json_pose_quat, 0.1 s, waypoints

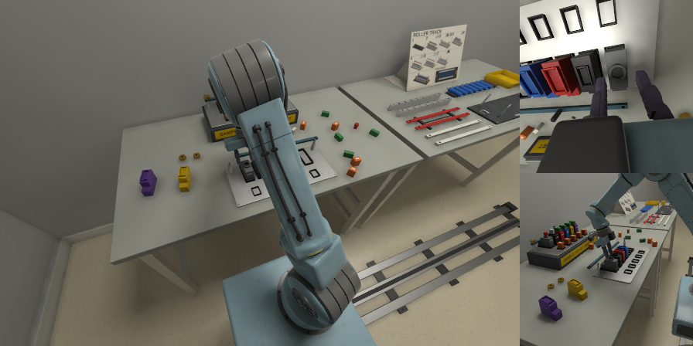R 503 11 94, -30 -2 -95, -4 100 0, 38. Base. Head -20 50. Camera 12 157 615, 60 -23 -77, -35 -94 0
{"arm": {"position": [0.503, 0.011, 0.094], "rotation": [0.154, 0.018, -0.988, 0.005], "gripper": 0.038}, "base": [0.000, 0.000, 0.000], "head": [-0.358, 0.872]}

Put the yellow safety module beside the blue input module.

{"arm": {"position": [0.505, 0.024, 0.105], "rotation": [0.148, 0.090, -0.985, 0.014]}}
